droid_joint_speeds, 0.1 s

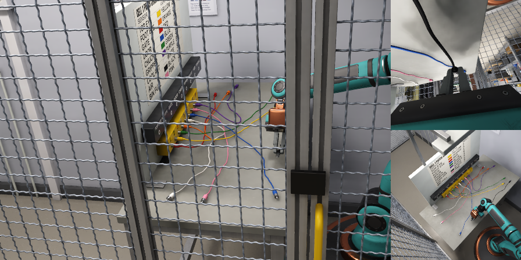R joints -3 -21 131 46 86 -113, 374 177 56, -21 70 -68, -96 -28 0, 13. Camera -253 1452 901, 54 -70 -47, -82 -57 -9

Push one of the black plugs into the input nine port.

[0.37, 0.15, -0.20, 0.09, -0.08, 0.19, 1.00]
